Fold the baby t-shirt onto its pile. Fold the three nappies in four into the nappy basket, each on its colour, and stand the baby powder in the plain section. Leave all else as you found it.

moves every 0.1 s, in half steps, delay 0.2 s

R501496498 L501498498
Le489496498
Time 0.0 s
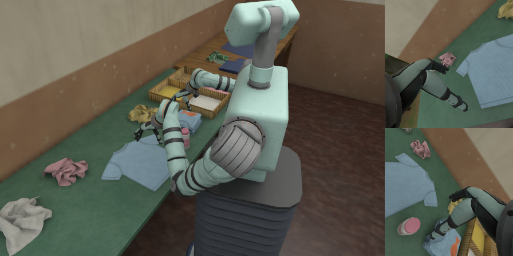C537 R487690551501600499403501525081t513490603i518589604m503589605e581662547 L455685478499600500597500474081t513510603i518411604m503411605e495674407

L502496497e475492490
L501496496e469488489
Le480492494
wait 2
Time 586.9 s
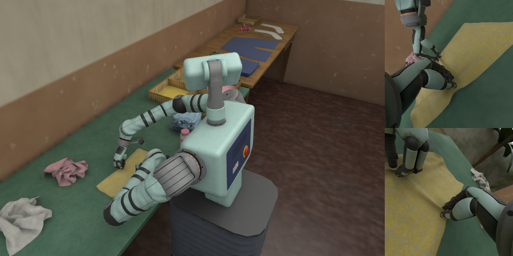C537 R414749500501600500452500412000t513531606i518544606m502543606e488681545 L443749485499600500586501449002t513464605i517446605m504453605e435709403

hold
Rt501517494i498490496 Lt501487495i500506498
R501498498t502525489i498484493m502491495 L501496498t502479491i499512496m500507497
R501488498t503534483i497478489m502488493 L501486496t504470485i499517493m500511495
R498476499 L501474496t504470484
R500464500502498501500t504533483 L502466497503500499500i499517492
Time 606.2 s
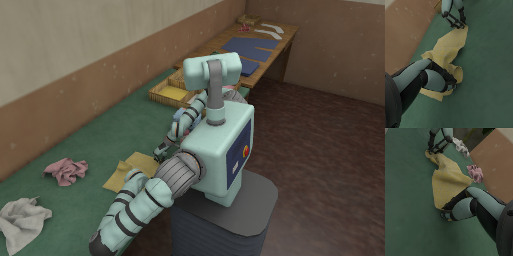C537 R462748511500600500406500465000t512533605i517542605m503541606e528678572 L441748463500600500534500406000t512465605i520459605m503463604e435700368

R503468499 L498462499500498500500
R503468502499500497500 L494462501t505480488
R499464504 L489462498500496500500
R498464506m501487492 L489466495i497515491
R499470504 L491472496500498500500
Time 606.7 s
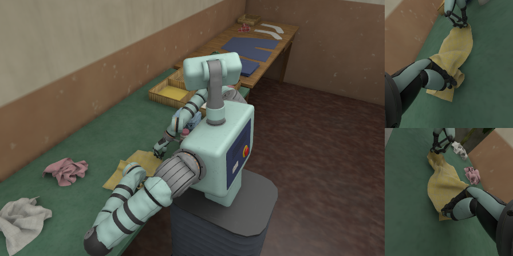C537 R462740511501600500406501465000t510537604i518538604m503542607e527673573 L440739463499600500536500407000t511455601i518464603m502461605e431696368

R501478503 L495480497500498500500
L498488499m502510494
R502494501
hold
R501498498 L501498498
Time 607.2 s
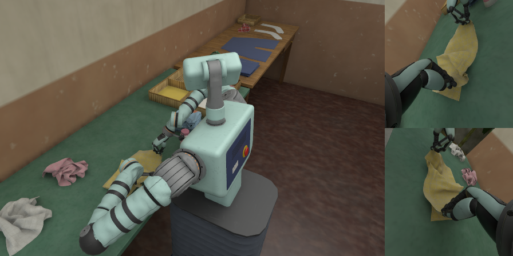C537 R462735512501600500406501465000t510537604i518538604m504542607e528667575 L438734463500600500537500407000t511454600i517466602m503460605e429693368

Lt505483490
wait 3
R495486507 L491488496
R488474514 L477476491
R483464518 L466464489502498501500
R484456520 L459456486
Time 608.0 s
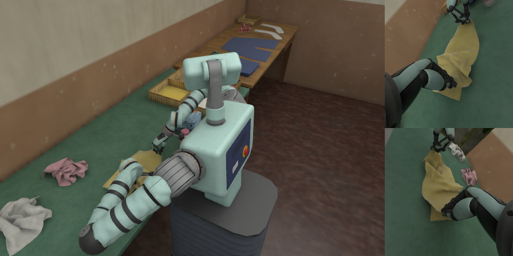C537 R461734513501600500406501465000t510537604i518538604m504542607e528666575 L437733462499600500537500407000t511453600i517466602m503460605e429692368

R481450521 L457448488
R481448521499500502500 L461446490
R485446519 L466448489
R491444516 L471448490500498500500
R497444512e504454501 L478446490
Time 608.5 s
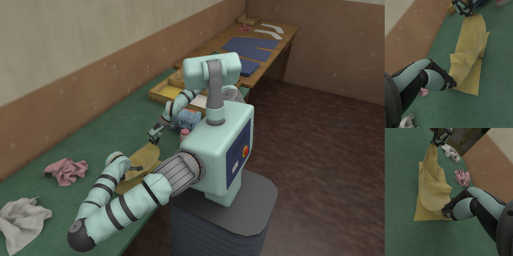C537 R456722518501600500406501465000t510537604i518538604m504542607e528656576 L426721459499600501538501408000t511453600i517466602m503460605e425679363

R498444511 L482444490500498500500
R499442509 L484442491
R500440510500502500500 L486438493500498500500
R503438509 L490438493
R503436507500502500500 L493436493500498500500
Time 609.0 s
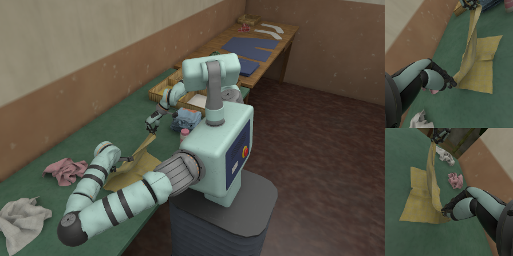C537 R454707522501600499406500465000t510537604i518538604m504542606e530644576 L419707457499600501540501408000t511453600i517466602m503460605e422667361

R503436507500504500500 L496434492
R502434508 L497434491500498500500
R501434506 L497436491
R503436502500502500500 L500436493500498500500
R507438500 L505436493
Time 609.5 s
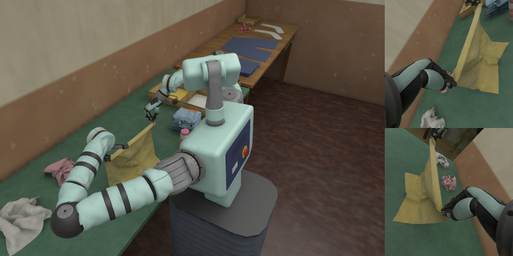C537 R454690524500600499405500467000t510537604i518538604m504542606e535635575 L417690455499600501541501409000t511453600i517466602m503460605e422655359

R512440496 L507438493
R517440492501502498500 L514438490
R520438489 L518438488
R523436487e516470491 L522438486
R523438487e518470491 L523440487
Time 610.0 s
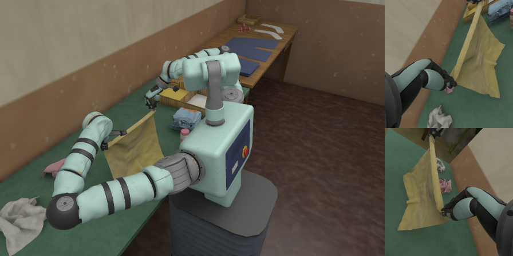C537 R456674524501600500405500469000t510537604i518538604m504542606e539628574 L418673453499600501542501409000t511453600i517466602m503460605e423645358

R521452490 L520452489
R515468493500502500500 L513468492
R507482497 L505482496
R503494499
hold
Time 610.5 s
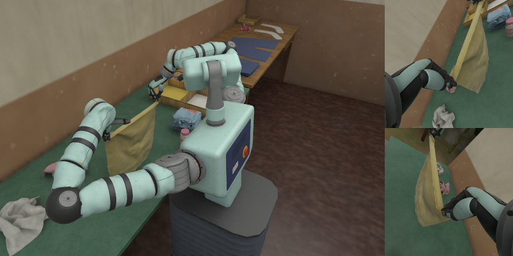C537 R461660521500600500405500470000t510537604i518538604m504542606e543621571 L423660450499600501542501409000t511453600i517466602m503460605e425637357

hold
hold
hold
hold
hold
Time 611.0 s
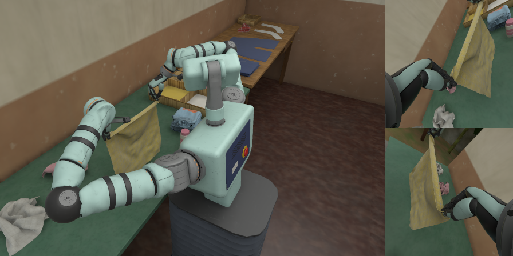C537 R461660521501600500405501470000t510537604i518538604m504542606e543621571 L423659450499600501542501409000t511453600i517466602m503460605e425637357

hold
hold
hold
hold
hold
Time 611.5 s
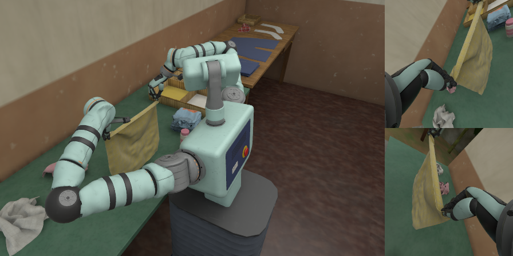C537 R461660521501600500405501470000t510537604i518538604m504542606e543621571 L423659450499600501542501409000t511453600i517466602m503460605e425637357

R509506497 L507508497
R515516493 L511520498
R517526492 L512530496
R515532493 L509536497498500499500
R511532495 L507536497
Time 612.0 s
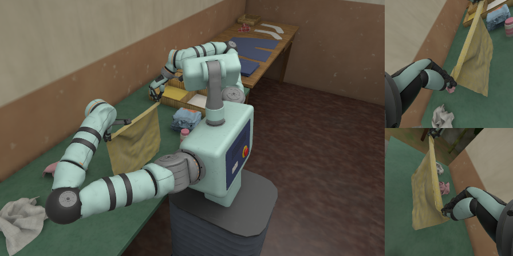C537 R462662521501600500405500470000t510537604i518538604m504542606e544622572 L424662450499600501542501409000t511453600i517466602m503460605e425637357

R503530499 L500534500
R488528507 L489532505499500502500
R478526511 L478530511
R470522516 L470524516
R469520517500500500500 L469520517
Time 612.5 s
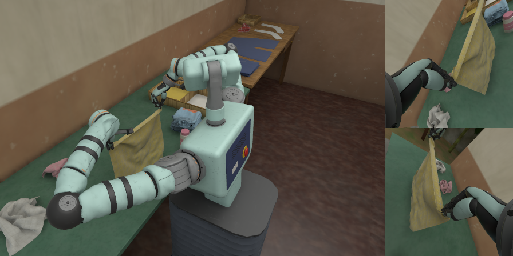C537 R463671520501600500405501470000t510537604i518538604m504542606e543625573 L424672450499600500542500409000t511453600i517466602m503460605e425642356

R469518517 L467516516
R469514517 L467514516
R468512519 L467512516
R466512521 L466512518
R466512521 L466512518
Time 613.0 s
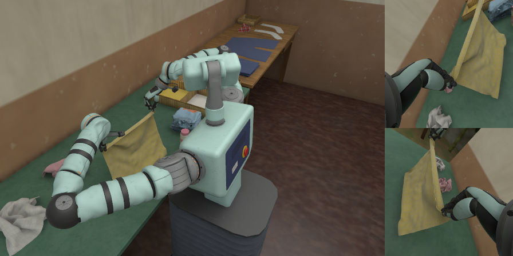C537 R454677525501600499405501470000t510537604i518538604m504542606e537629574 L414678455500600499542500409000t511453600i517466602m503460605e421648361

R466512521 L468514519
R469514520 L468516519
R472518520 L470516519
R473520515 L474520516
R474522514 L473524515
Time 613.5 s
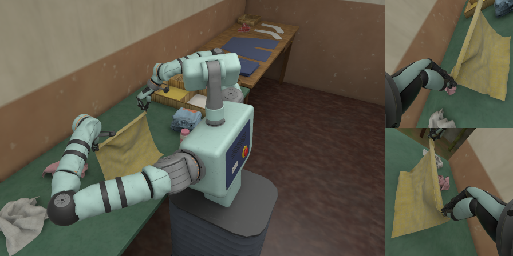C537 R444681531501600499405501470000t510537604i518538604m504542606e530632574 L404683460500600499542500409000t511453600i517466602m503460605e418653366

R475526512 L474524514
R477528513 L474524514
R475528515 L474528514
R474526514 L474530514e498534521
R475528515 L477528513
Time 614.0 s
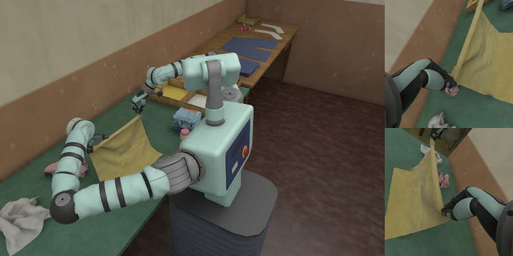C537 R436689535501600500405501470000t510537604i518538604m504542606e524637574 L396690465500600499542500409000t511453600i517466602m503460605e416659371

R477528513 L477526513
R477528513 L477526513
R474526516 L477526513
R474526514 L475526512
R474526514 L474524514
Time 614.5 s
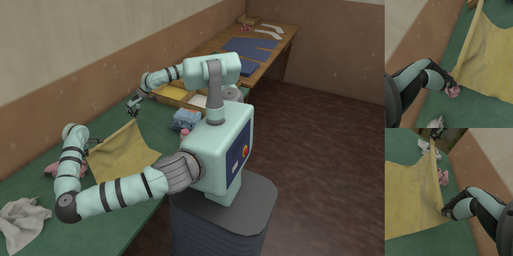C537 R428697539501600500405501470000t510537604i518538604m504542606e518643573 L389699469500600499542500409000t511453600i517466602m503460605e415666377

R474526514 L474524514
R477526513 L474524514
R477526513 L475524515
R477526513 L477524513
R482520509 L480520508
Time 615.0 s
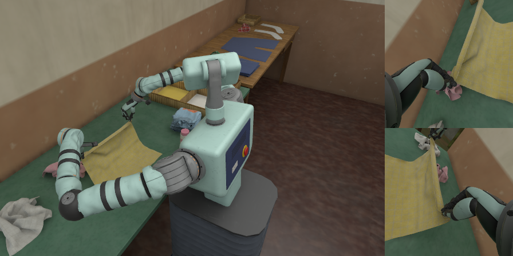C537 R421705543501600499405501470000t510537604i518538604m504542606e512649571 L381706473500600499542500409000t511453600i517466602m503460605e415671382

R489512505 L487514505
R498504503
R502498501 L503498499
hold
hold
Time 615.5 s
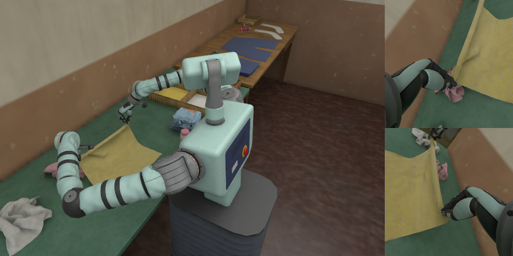C537 R416711546501600499405501470000t510537604i518538604m504542606e508653569 L376712476499600500542500409000t511453600i517466602m503460605e415674386

hold
hold
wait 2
R503504499 L504506498
R504514498 L507516497
R507522497e497508498 L511524495503498499500
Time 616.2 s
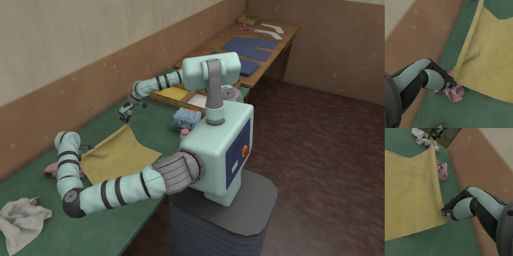C537 R416711546501600500405501470000t510537604i518538604m504542606e508653569 L376712476499600500542500409000t511453600i517466602m503460605e415674386

R509526497 L516528494
R513526495 L520528492
R517524492 L523524491
R524522490 L527522489
R529520486 L531520487
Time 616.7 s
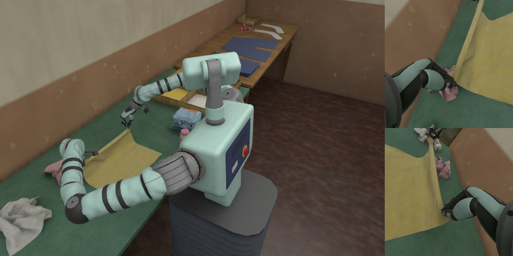C537 R418718545501600500405501470000t510537604i518538604m504542606e509655569 L380720474499600501543501410000t511453600i517466602m503460605e417678384

R533520484 L532518485
R535520485 L531518483
R533518484 L533518484
R533518484 L533518484
R532518485 L533516484
